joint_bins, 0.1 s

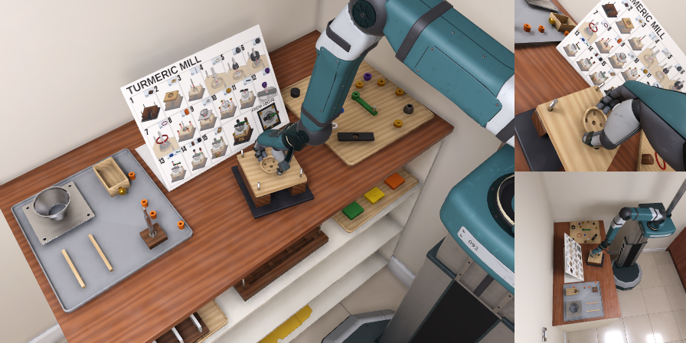R joints 85 68 102 -27 -1, 121 -537 85, -1 0 -100, 10 -100 0, 49, tips 16 16 124, 21 79 125, 4 80 125. Torso joints 980. Base. Camera 625 48 1029, -38 -49 -78, -78 63 -1

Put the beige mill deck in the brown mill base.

128 129 127 128 128 92 128 128 128 128 128 128 128 128 128 128 128 128 128
